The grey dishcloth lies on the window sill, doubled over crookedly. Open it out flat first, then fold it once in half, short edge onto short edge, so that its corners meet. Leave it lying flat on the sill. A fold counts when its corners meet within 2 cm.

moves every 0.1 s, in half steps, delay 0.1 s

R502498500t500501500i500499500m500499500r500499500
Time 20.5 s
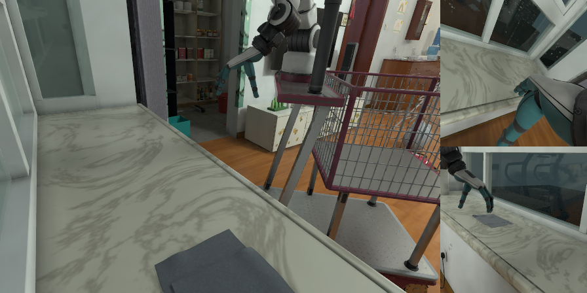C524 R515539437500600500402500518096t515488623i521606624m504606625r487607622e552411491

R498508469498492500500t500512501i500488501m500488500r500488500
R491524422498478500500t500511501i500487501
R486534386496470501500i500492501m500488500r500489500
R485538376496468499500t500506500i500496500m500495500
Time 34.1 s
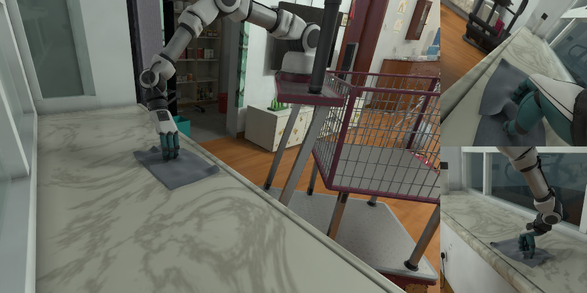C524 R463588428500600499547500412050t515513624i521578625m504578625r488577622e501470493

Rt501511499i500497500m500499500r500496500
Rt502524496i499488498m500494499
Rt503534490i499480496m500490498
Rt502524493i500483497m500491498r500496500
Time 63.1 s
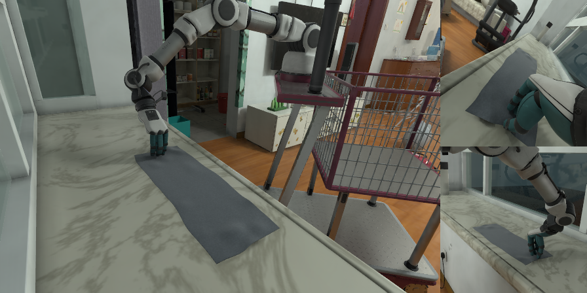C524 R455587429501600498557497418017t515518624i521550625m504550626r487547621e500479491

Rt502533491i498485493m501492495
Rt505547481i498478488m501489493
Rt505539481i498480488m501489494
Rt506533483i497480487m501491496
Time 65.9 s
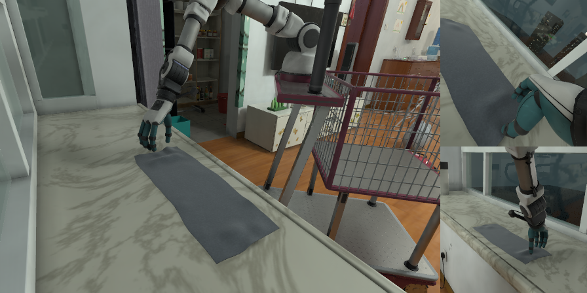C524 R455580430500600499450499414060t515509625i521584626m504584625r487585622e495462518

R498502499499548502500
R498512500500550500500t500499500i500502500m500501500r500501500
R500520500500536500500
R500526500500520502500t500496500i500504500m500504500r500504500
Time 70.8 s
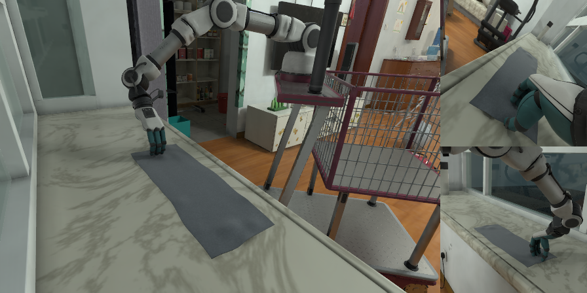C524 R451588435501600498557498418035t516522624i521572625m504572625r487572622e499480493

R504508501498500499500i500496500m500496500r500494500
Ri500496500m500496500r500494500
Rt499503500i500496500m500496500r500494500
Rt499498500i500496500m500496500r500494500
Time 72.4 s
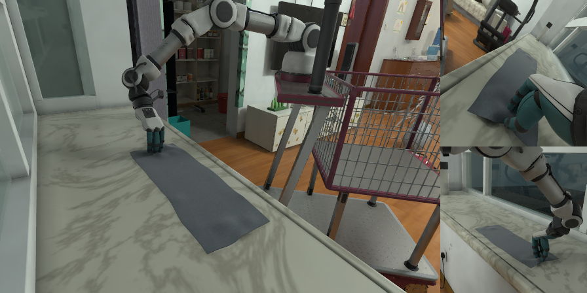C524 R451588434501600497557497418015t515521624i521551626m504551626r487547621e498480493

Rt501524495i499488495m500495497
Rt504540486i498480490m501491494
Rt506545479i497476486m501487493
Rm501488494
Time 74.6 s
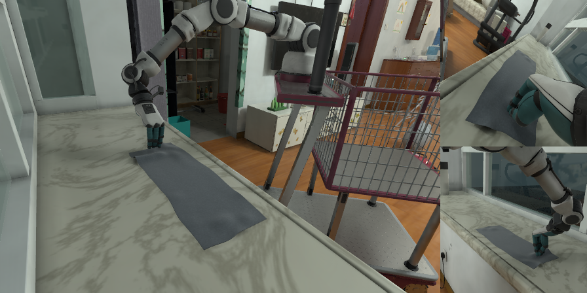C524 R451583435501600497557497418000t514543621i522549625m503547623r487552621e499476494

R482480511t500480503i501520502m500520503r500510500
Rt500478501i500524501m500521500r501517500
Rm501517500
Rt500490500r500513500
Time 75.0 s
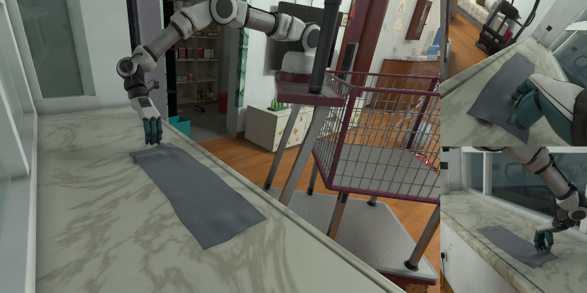C524 R448580436501600497559497419036t514521624i523573627m502572626r487570622e499477494

Ri499503499
Rt501499501m501501500
Rt501500501i499499500r500501500
hold
Rt501501501i500499500
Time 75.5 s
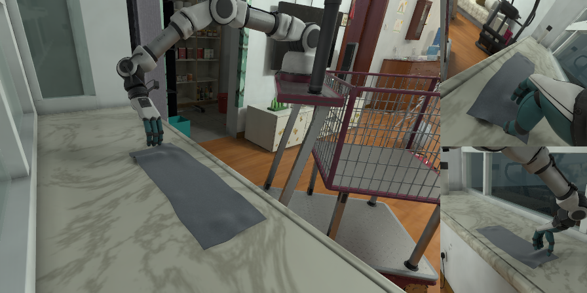C524 R448580436501600497559497419048t515515624i521578626m504578626r487578622e499477494

Rt500501500
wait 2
R507512494t500494500i500506500m500505500r500506500
R509526487502500500500
R510532489t500495500
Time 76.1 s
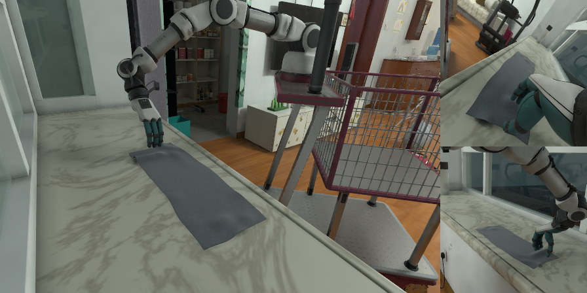C524 R449583435502600498559497419055t515512625i521582626m504582626r487582622e499479493

R505528497
R500518502
R500512502
R502504501
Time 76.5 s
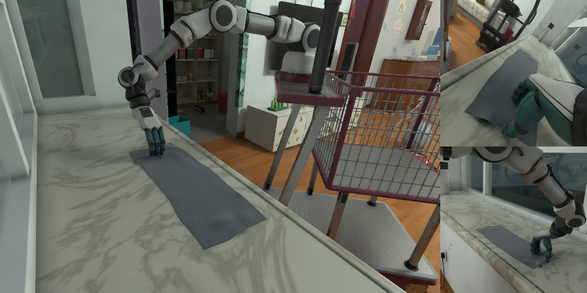C524 R449588435502600498559498419058t515510624i521583626m504583626r487584622e499483492

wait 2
Rm500501500
Rt500506500i500495500m500495500r500495500
hold
Rm500495500r500495500
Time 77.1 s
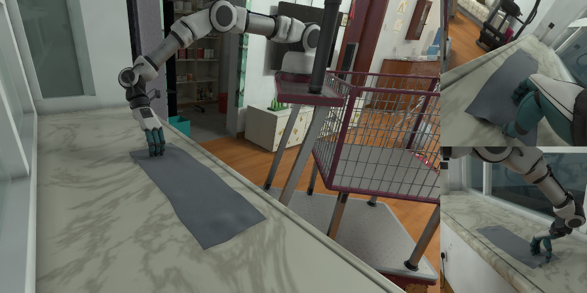C524 R449588435501600498559498419057t515510624i521583626m504582626r487583622e499483492

Ri500495500m500494500r500495500
Rt501505500i500495500m500494500r500495500
Rt501500500i500494500m500494500r500495500
Ri500494500m500494500r500494500
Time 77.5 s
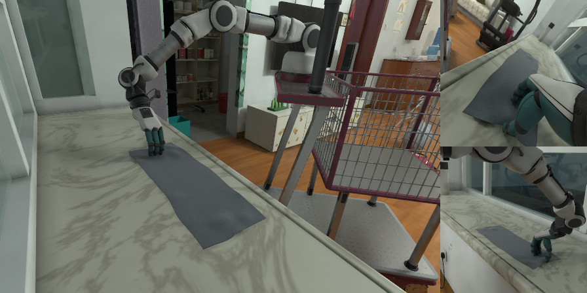C524 R449588435501600499559498419046t515513624i521575626m504574626r487575622e499483492

Ri500494500m500494500r500494500
Ri500494500m500494500r500494500
Ri500494500m500494500r500494500
Ri500494500m500494500r500494500
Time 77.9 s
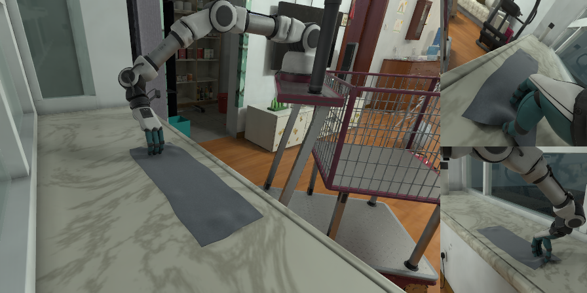C524 R449588435501600498559498419041t515512624i521568626m504568626r487568622e499483492

Ri500493500m500494500r500494500
Ri500493499m500494499r500494500
Ri500493499m500494499r500494500
Ri500494500m500494500r500494500
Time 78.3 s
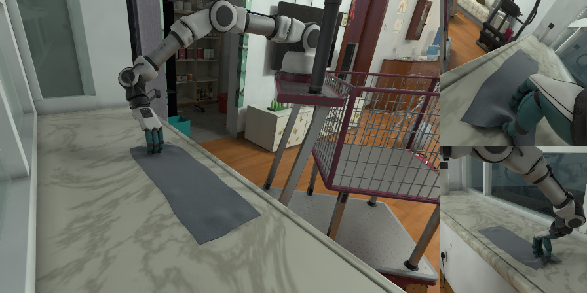C524 R449588435501600498559498419033t515512624i521561626m504561625r487561622e499483492

Ri500495500m500495500r500494500
Ri500495500m500495500r500494500
Ri500494500m500495500r500494499
Ri500494500m500495500r500494499
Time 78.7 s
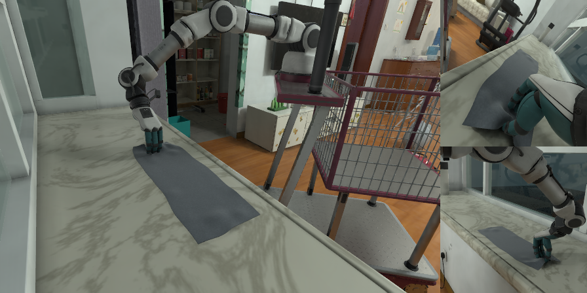C524 R449588435501600498559498419027t515513624i521555626m504554625r487553622e499483492

Ri500493499m500495500r500494500
Ri500494498m500494500
Rt501523497i499489496m501496498
Rt503541489i497482491m501492495
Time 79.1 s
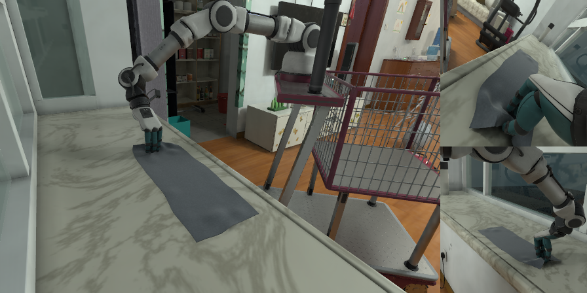C524 R449588435501600498559498419019t515513624i521547625m504548625r487547622e499483492

Rt505551480i496477486m501489492
Rt505541481m501488494
Rt505541480
Ri497478487
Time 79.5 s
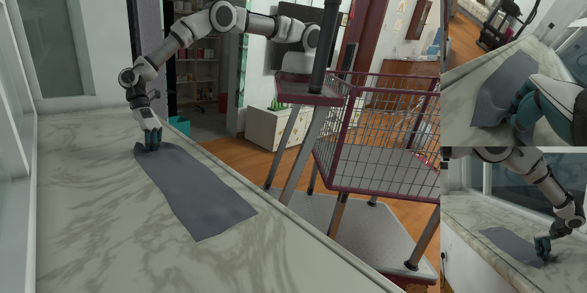C524 R449588435501600498559498419000t516530623i521544623m505543623r487547622e499483492

R502500500t505541479
Rt505541479
hold
Rt505542479
Ri497477486
R506490499
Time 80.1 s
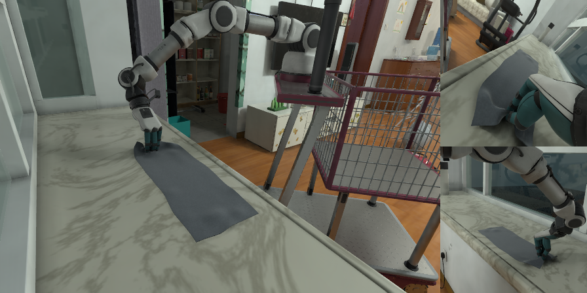C524 R449588435502600498559498419000t516531623i521545624m505544624r487547622e499483492

R508470492t505542478
R511454487
R513446486
R510458489
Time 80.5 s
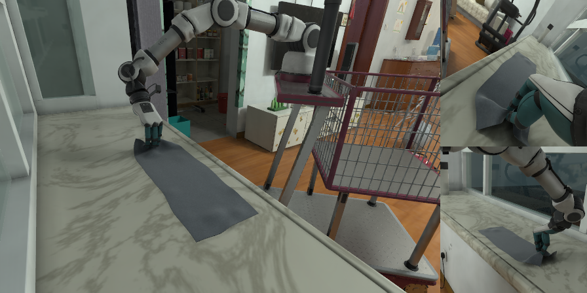C524 R451580432502600498559498419000t516531623i521545624m505544624r487547622e500476491

R505478495
R504494499
hold
R502496500
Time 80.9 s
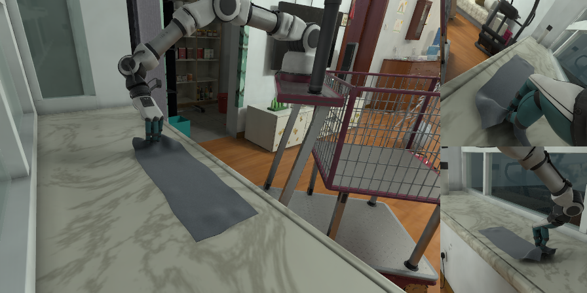C524 R451578432502600498559498419000t516531623i521545624m505544624r487547622e501475491

hold
hold
hold
hold
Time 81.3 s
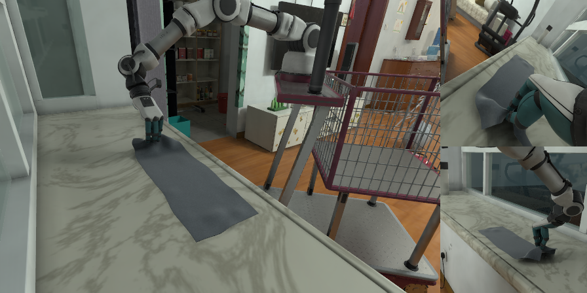C524 R451578432502600498559498419000t516531623i521545624m505544624r487547622e501475491

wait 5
R521466476500500502500e511472493
R539434451503500503500e528442479
R548416436503500503500e538434470
R544420439e536444472
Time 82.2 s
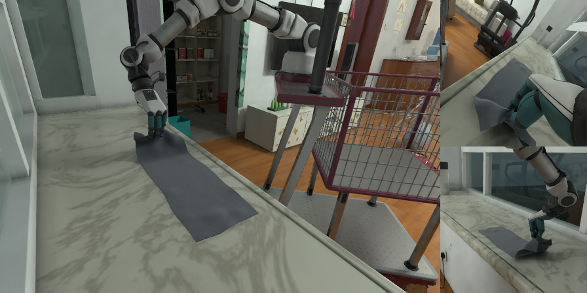C524 R457568423500600500559500419000t516531623i521545624m505544624r487546622e506465487

R544416439e537448474
R545420441e537452476
R547424441e535460477
R546428439e535466477
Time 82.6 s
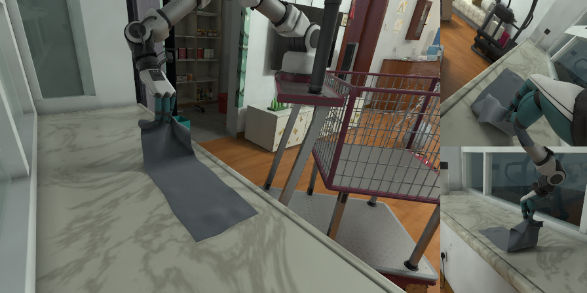C524 R467551411500600500559500419000t516531623i521545624m505544624r487546622e514455482

R546436439e533472475
R545452441e530484474
R548486438e525504469
R548526436e517524463
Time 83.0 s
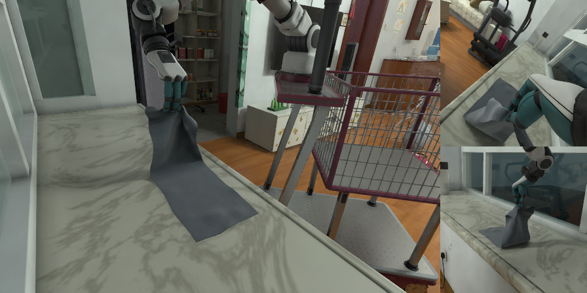C524 R475542399500600500559500419000t516531623i521545624m505544624r487546622e519451478

R548552436e512540460
R551562433e514548457
R551566433e514556457
R551570433
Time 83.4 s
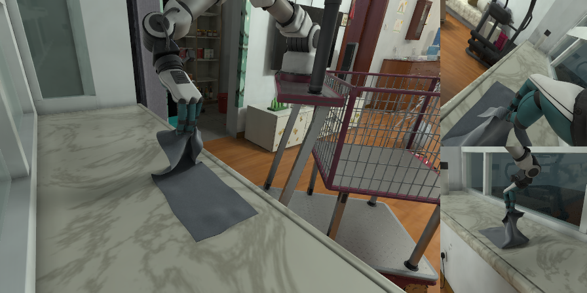C524 R486555383500600500559500419000t516531623i521545624m505544624r487546622e523461467

R550574436
R550574436
R543564444
R536550454
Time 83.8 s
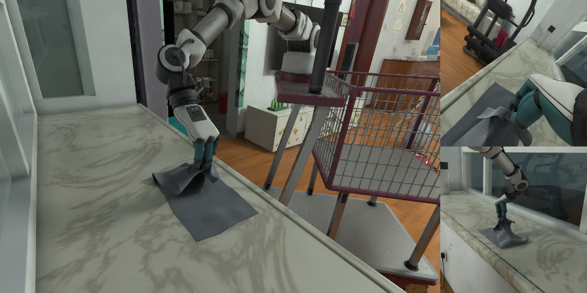C524 R495570371500600500559500419000t516531623i521545624m505544624r487547622e527472459

R527536466
R519522477
R510508489
hold
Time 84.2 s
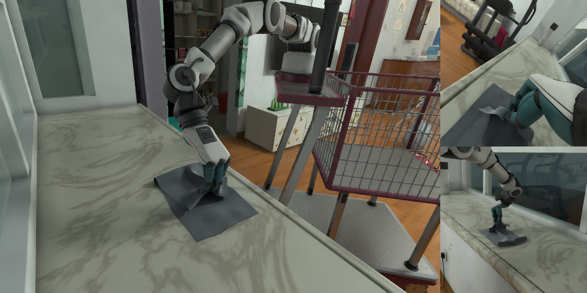C524 R500577364500600500559500419000t516531623i521545624m505544624r487546622e530483454

R500496502
hold
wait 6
Rt503534485i498484491m500495496r500504500
Rt501517496i500501499m500508500r500510500
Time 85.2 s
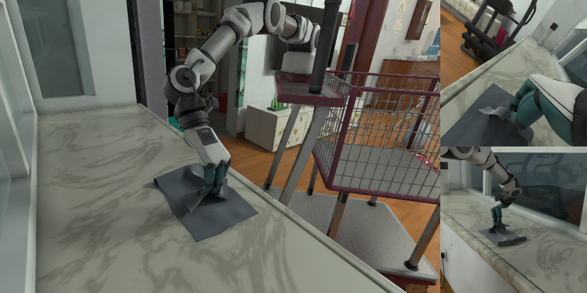C524 R500577364500600500559500419000t516532623i521546624m504544624r487547622e530483454

Rt499502500i500515502m500514501r500514500
Rt499498501i500518502m500515501r500509500
Ri500514500m501514501r500508500
Ri500505499m500507501
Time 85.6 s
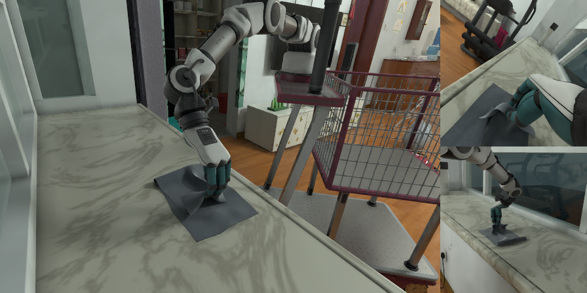C524 R500577364500600500559500419014t515533624i521563626m503560625r487560622e530483454

Ri500499499m501502500
R502494501t500495500i500503500m500504500r500506500
R502484501t500493500i500505500m500505500r500507500
R502470500t500494500
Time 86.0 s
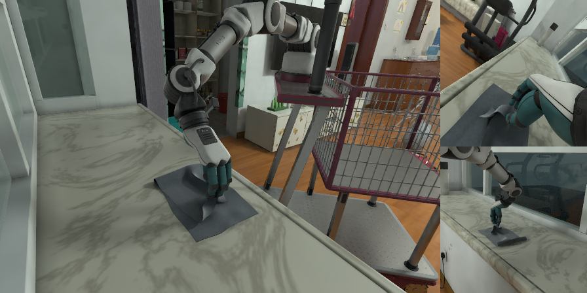C524 R500576364500600500559500419023t515528624i521566625m504566625r487567622e530482454

R502456500
R502454501m500501500
R502468501
R502486501
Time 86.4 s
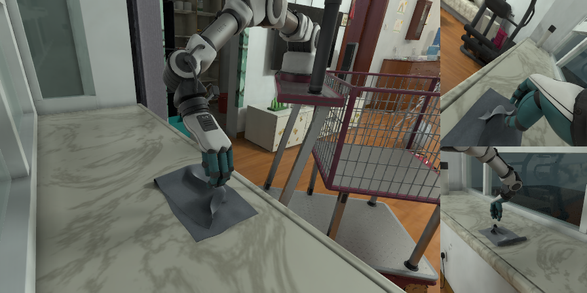C524 R500569364500600500559500419029t515525624i521568625m504569625r487570622e531477455

hold
hold
R496500509491524496500t500495500i500506500m500505500r500505500e481464523
R492504518483550492500t500488500i500513500m500513500r500512500e467432548
R488502528480570493500t500488500e460418564
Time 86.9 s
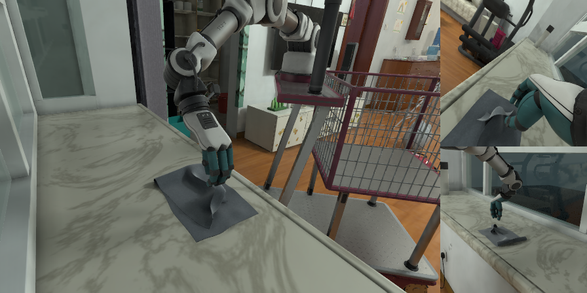C524 R499569365502600496549495413034t515522624i521571625m504571625r487572622e528470459

R491500529480578495500
R492498527489564497500
R497498519496542499500
R499500513498532500500
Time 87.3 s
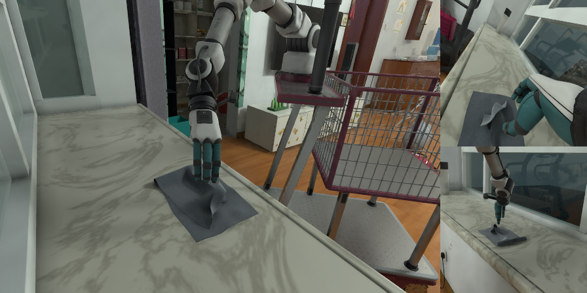C524 R498570369501599484503484401054t515512624i521581625m504582625r487581622e519460472

R501504514500528500500e414556584
R499498513500528500500e406584594
R493490512497528503500e429580578
R494490510497538503500
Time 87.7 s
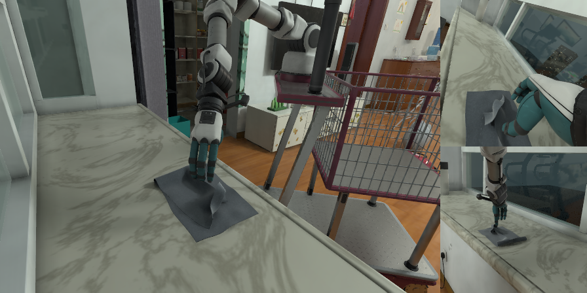C524 R497570372497599484482484403054t515512624i521581625m504582625r487581622e502473489

R492496517500564500500
R487498524503586497500
R488504526507592494500
R489516523510586491500
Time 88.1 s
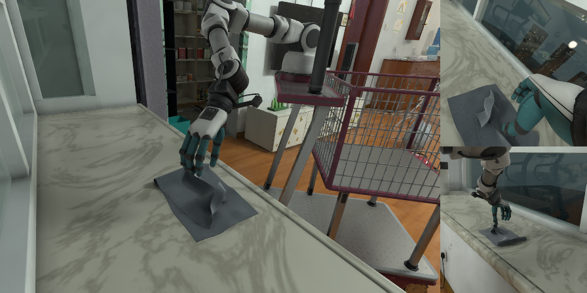C524 R494570376491599488438485423054t515512624i521581625m504582625r487581622e500482489

R488530519513574486500
R492546517513558484500t500499500i500501500m500501500r500501500
R498558509508532490500
R502558501t500497500i500503500m500503500r500503500
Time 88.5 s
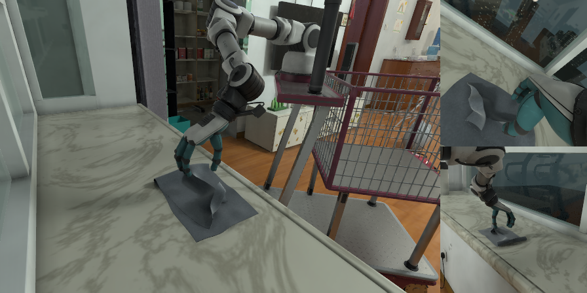C524 R491578381499600499408498461055t515512624i521582625m504582625r487582622e505488480

R502548501
R502534501t500495500i500505500m500504500r500505500
R504516501m500503500
R507502502t500495500i500505500m500505500r500506500
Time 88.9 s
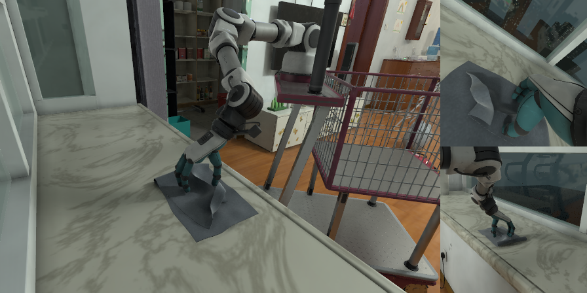C524 R492587381499600500407499462062t514509624i521586625m504586625r487586622e506492478

R509502504t501494500e497508503
R509502504t501491500i500505500m500506500r501505500
R509502504t501491500m500504500
R509502504t501489499i500505500m500506500r500505500
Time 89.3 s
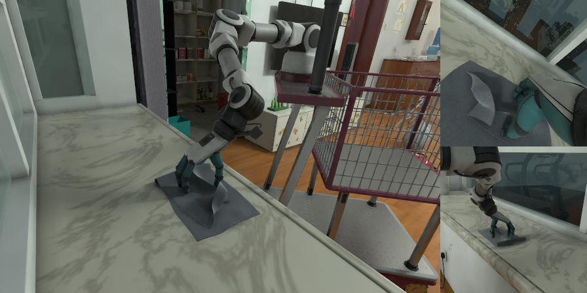C524 R493587381499600500407499462072t515503624i521591625m504591625r487592622e505493479

R509502504t501491499m500505500
R507500504t501491499i500504500m500506500r500504500
R507500504m500506500
hold
